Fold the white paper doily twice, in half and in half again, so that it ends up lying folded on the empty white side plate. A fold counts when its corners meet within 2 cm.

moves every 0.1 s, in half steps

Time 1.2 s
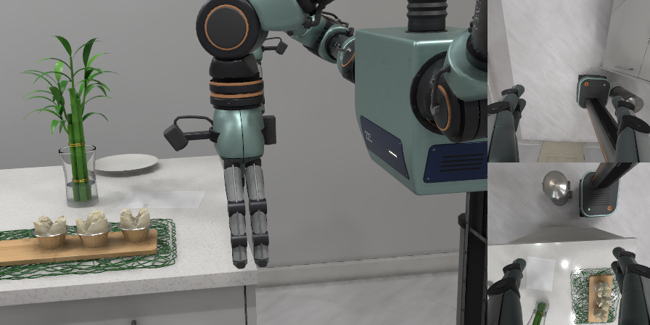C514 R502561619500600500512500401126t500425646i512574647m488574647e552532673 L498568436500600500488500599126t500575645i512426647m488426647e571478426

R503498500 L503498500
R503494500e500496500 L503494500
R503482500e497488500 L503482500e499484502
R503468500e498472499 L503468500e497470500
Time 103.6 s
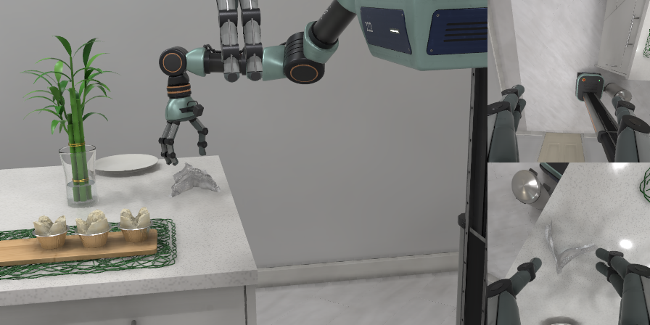C514 R462600663507600498431504428081t500450646i512548647m488549647e536541650 L498518436500600500488500599126t500575645i512426647m488426647e571428426

R501496506500464497500t500504500i500496500m500495500
R501498506498464496500
R501498506498464496500t500503500i500496500m500496500
R501496506497464497500
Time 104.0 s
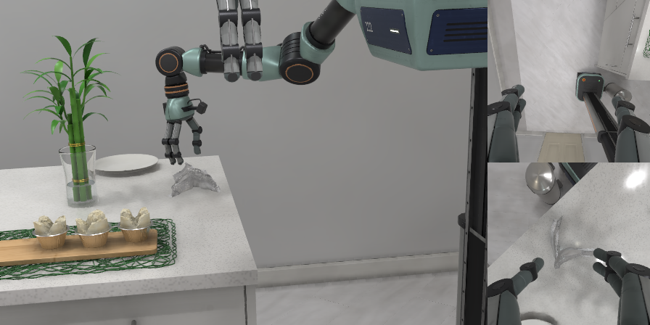C514 R461600664510599499453504412073t500454646i512544647m488544647e533541648 L498518436500600500488500599126t500575645i512426647m488426647e571428426

R501496506498464499500t500502500i500497500m500497500
R499496507500464497500t500502500
R501498506498464496500t500503500i500497500m500496500
R501498506498464496500t500502500m500498500
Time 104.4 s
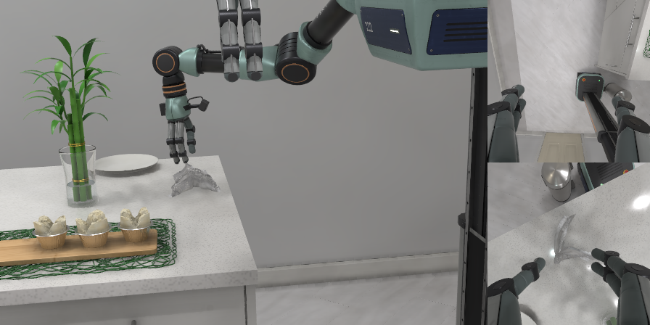C514 R461599666513599501478503402068t500456646i512542647m488542647e531540647 L498518436500600500488500599126t500575645i512426647m488426647e571428426

R501498506500464497500t500503500i500497500m500497500
R501500506500466497500t500501500i500499500m500499500
R501500506498464496500t500503500i500497500m500497500
R499498504498464496500t500503500m500497500
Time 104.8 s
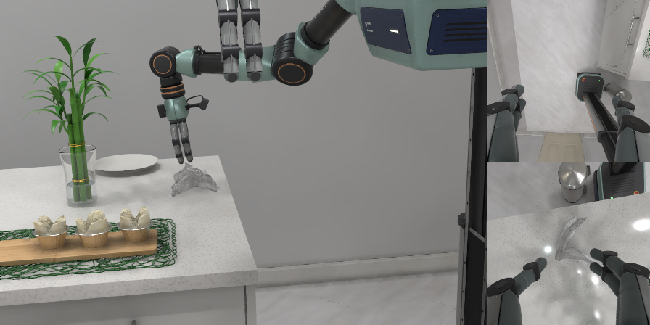C514 R460600667515599503505502400064t500458646i512539647m488540647e529541646 L498518436500600500488500599126t500575645i512426647m488426647e571428426

R499498504498464499500m500498500
R499500504498464499500t500504500i500497500m500497500
R501504506500466497500t500501500i500499500m500499500
R505524504500480497500t500504500i500497500m500497500
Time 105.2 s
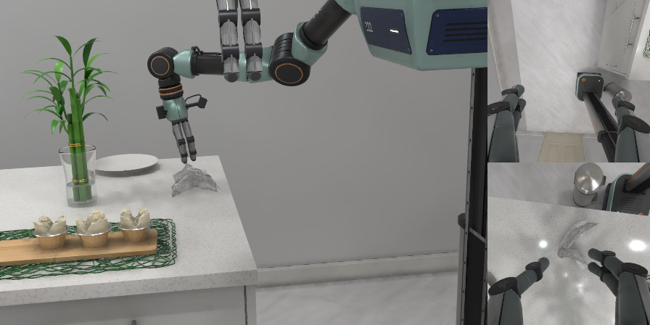C514 R460600669516599506531501405057t500462646i512537647m488537647e528541645 L498518436500600500488500599126t500575645i512426647m488426647e571428426

R509546502t500501500i500499500m500499500
R512556502t500504500i500497500m500497500
R512550502i500497500m500497500
R510540500t500504499
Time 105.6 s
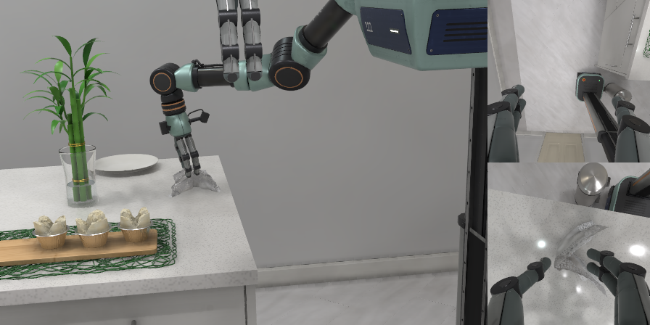C514 R462611669517598506534500406052t500465646i512534647m488534647e527543642 L498518436500600500488500599126t500575645i512426647m488426647e571428426

R510528498t500501500
R508514496
hold
hold
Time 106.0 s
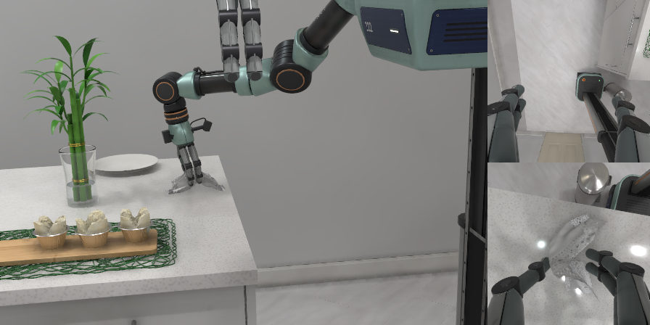C514 R463615669516598506534500406050t500466646i512533647m488533647e528544641 L498518436500600500488500599126t500575645i512426647m488426647e571428426

hold
R502498501512504502500t500501500i500499500m500499500
R500498503522508502500
R502500501526512503500
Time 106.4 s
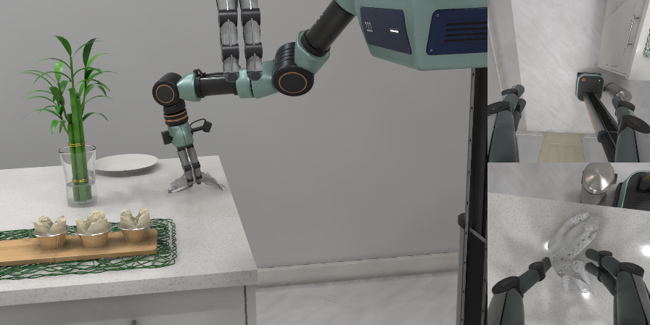C514 R462615670516597516530510405048t500467646i512533647m488533647e529546640 L498518436500600500488500599126t500575645i512426647m488426647e571428426

R503500503527512501500t500501500
R503504500527512501500i500499500m500499500
R503502500526510503500
R504502498517506501500
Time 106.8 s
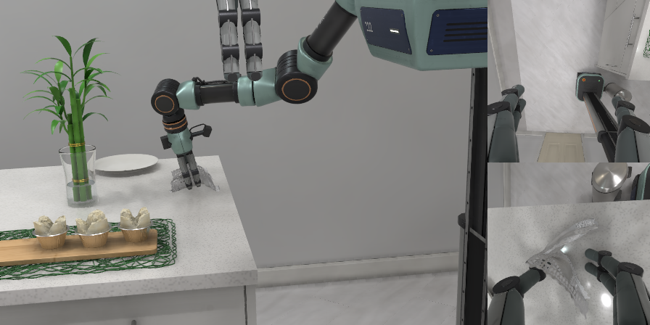C514 R463616670517593533522529407047t500467646i512532647m488532647e530550636 L498518436500600500488500599126t500575645i512426647m488426647e571428426

R503498500
hold
hold
R497496510490506500500t500492500i500507500m500507500
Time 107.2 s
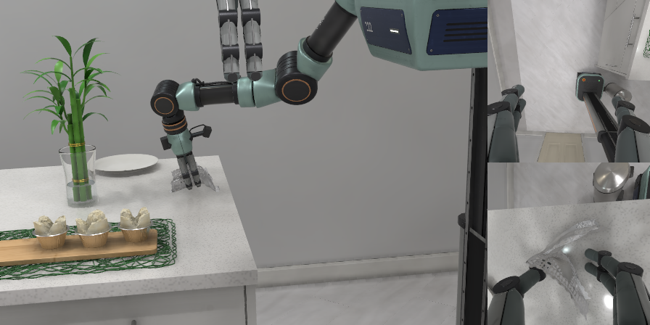C514 R463616670518593532521529407047t500467646i512532647m488532647e530550635 L498518436500600500488500599126t500575645i512426647m488426647e571428426

R495494519482512501500t500496500i500504500m500504500
R502492523479514501500t500492500i500508500m500508500
R513494518480512502500t500497500i500503500m500503500
R518494512483510502500
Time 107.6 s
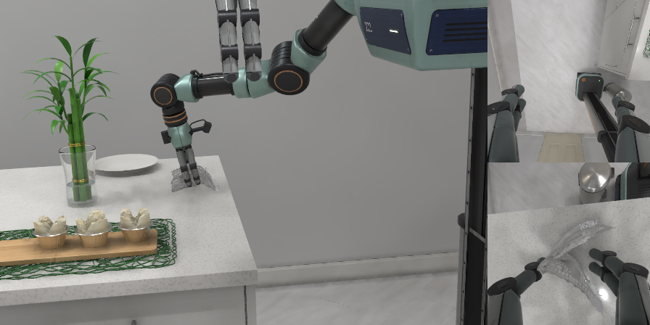C514 R463615674519597517512515402061t500460646i512538647m488538647e527545639 L498518436500600500488500599126t500575645i512426647m488426647e571428426

R521494506489510501500
hold
R507496498498502499500
hold
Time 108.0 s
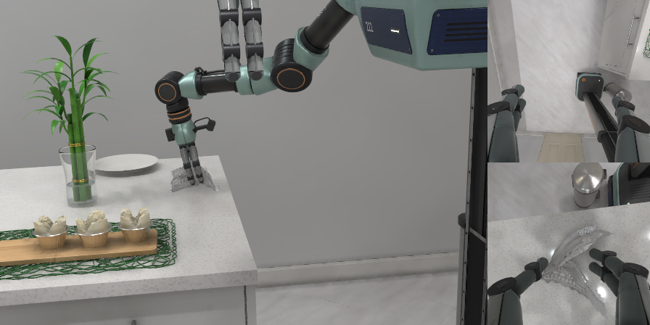C514 R465615674520597512508511401061t500460646i512538647m488538647e528544642 L498518436500600500488500599126t500575645i512426647m488426647e571428426

Rt500502500i500499500m500499500
Rt500505499i500496499m500496499
Rt500501500i500499500m500499500
Rt500504500i500496500m500496500
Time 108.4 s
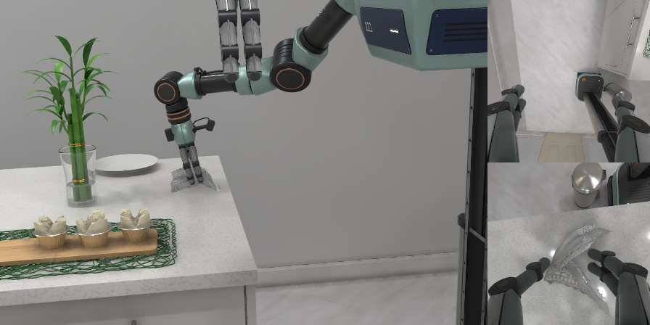C514 R465615674520597512508511401056t500463645i512537646m488537646e528544642 L498518436500600500488500599126t500575645i512426647m488426647e571428426

Rt500501500i500498500m500498500
Rt500504500m500497500
Rt500501500m500499500
Rt500499500
Rt500499500
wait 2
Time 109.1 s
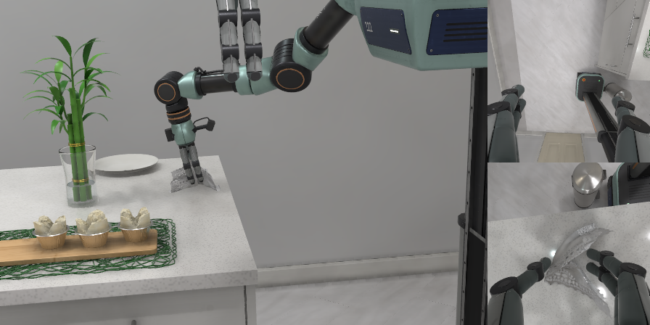C514 R465615674520597512508511401052t500465646i512535646m488534647e528544642 L498518436500600500488500599126t500575645i512426647m488426647e571428426

R500498500t500501500i500499500m500499500
R499498502t500505500i500497500m500496500
R499498504i500495500m500495500
R501498506t500505500i500492500m500495500
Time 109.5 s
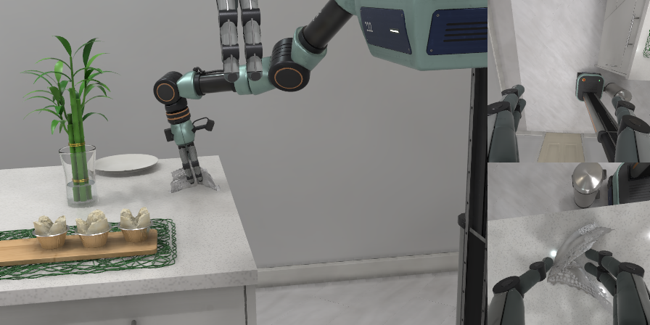C514 R465615675520597512509511401045t500469646i512531646m488531647e527543641 L498518436500600500488500599126t500575645i512426647m488426647e571428426

R501496506t500505500i500495500m500495500
R502496507t500505500i500492500m500495500
R502496507t500505500i500495500m500495500
R502496507t500505500i500492500m500492500
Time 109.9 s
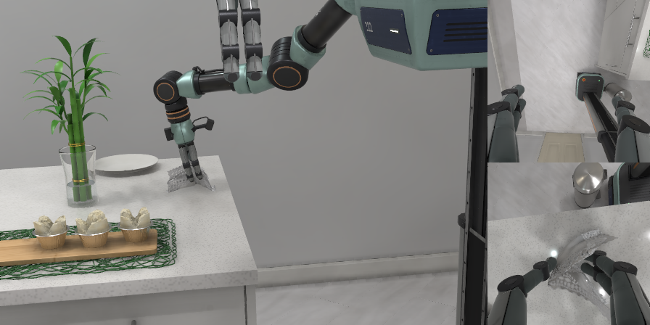C514 R465615677520597512508511401033t500474646i512524646m488525647e526543642 L498518436500600500488500599126t500575645i512426647m488426647e571428426

R502496507t500505500i500495500m500495500
R502498507t500509500i500495500m500492500
R501498508t500505500i500495500m500495500
R501496508t500505500i500495500m500495500
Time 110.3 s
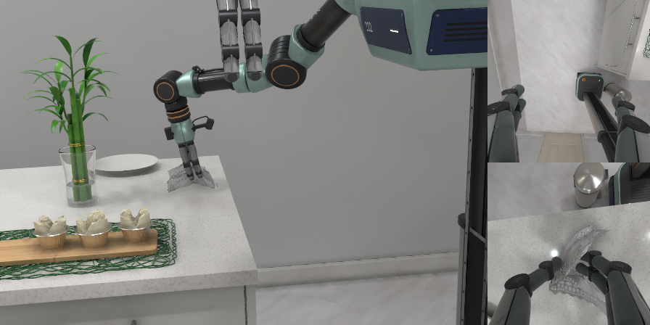C514 R465615678520597512508511401018t500482646i512518646m488517647e525542642 L498518436500600500488500599126t500575645i512426647m488426647e571428426

R501496506t500505500i500495500m500495500
R502496504t500505500i500495500m500495500
R503496505t500505500i500495500m500495500
R503496505t500505500i500495500m500495500
